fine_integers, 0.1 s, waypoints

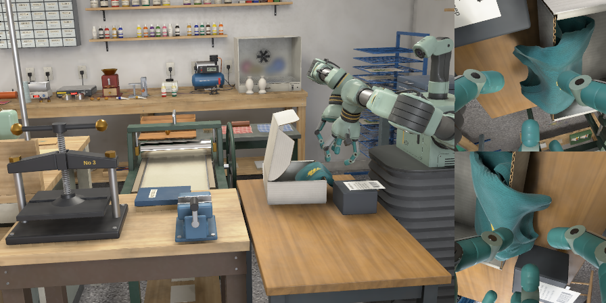R 381 -49 150, 20 27 -94, -92 38 -9, 35, tips 0 -26 147, 22 13 147, -22 13 146. L 393 76 149, 12 -33 -93, 95 30 2, 54, tips 0 36 147, 30 -17 147, -30 -17 147. Base. Camera 870 1631 622, -7 -96 -27, -100 8 -3
38099,-4921,15002,-15817,23282,1593,3508,0,-2552,14650,2235,1322,14664,-2177,1254,14636,39309,7640,14944,16736,22739,-2858,5435,0,3591,14659,3013,-1728,14661,-3031,-1725,14656,0,0,0

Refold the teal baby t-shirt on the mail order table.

43466,-3001,15746,-17434,22538,-588,3503,0,-2479,14649,2252,1346,14661,-2193,1252,14631,42907,11962,15945,15828,23336,-3271,5947,0,3781,14650,3256,-1852,14652,-3274,-1849,14646,-1,13,1
